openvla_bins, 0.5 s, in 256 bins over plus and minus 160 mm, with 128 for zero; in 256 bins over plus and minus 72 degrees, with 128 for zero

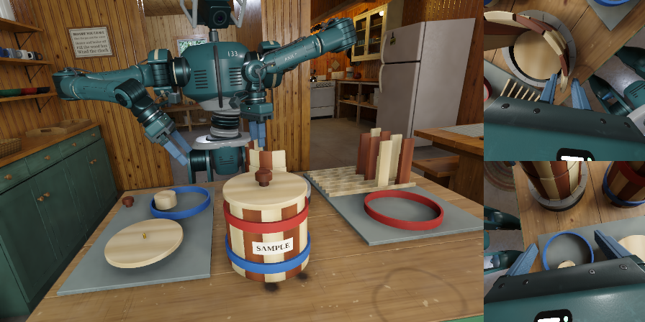R -158 -20 731, 61 73 31, 11 31 -94, 110. L 50 -60 812, 8 95 32, -52 -23 82, 28. Base. Camera 372, -8 -94 -32

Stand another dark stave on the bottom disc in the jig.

128 128 128 128 128 128 255 161 97 121 128 134 130 65 128 128 128
